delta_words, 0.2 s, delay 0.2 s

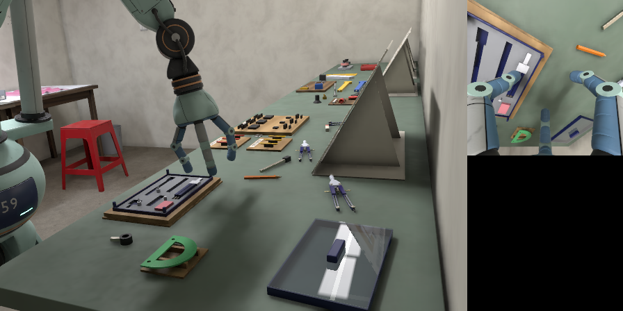R -67 251 814, 19 98 -8, 90 -20 -38, 89, tips 0 -53 147, 45 26 146, -45 27 146. Base. Camera 316, -2 28 96, 100 7 0

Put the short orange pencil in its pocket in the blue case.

R right 8 up 26 away 5 tipnear 1 ccw 8 tipleft 2 close 37t500518491i480489486m520488486
